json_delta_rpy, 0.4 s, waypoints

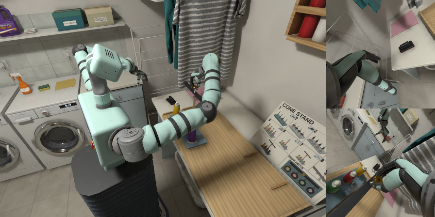R 531 14 339, 0 0 -100, -5 100 0, 18, tips 12 22 105, 21 51 106, 5 54 105. L 382 443 227, 0 0 -100, -94 -34 1, 81, tips 13 10 103, 18 -89 104, 3 -90 105. Base. Camera -52 -673 861, 38 70 -60, 86 -51 -6

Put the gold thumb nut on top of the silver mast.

{"right": {"position": {"x": -0.5, "y": 0.1, "z": -5.5}, "grip": 0.04, "thumb": {"thumb_x": 3.0, "thumb_y": 16.2, "thumb_z": -4.8}, "index": {"index_x": -2.4, "index_y": -9.9, "index_z": -3.6}, "middle": {"middle_x": -0.2, "middle_y": -7.9, "middle_z": -3.0}}, "left": {"position": {"x": -0.1, "y": 0.8, "z": -0.2}, "rotation": {"roll": 0.2, "pitch": -0.4, "yaw": -0.1}, "thumb": {"thumb_x": 0.0, "thumb_y": -0.1, "thumb_z": 0.0}}, "base": {"forward": -0.3, "left": -0.3, "turn_left": -0.1}}
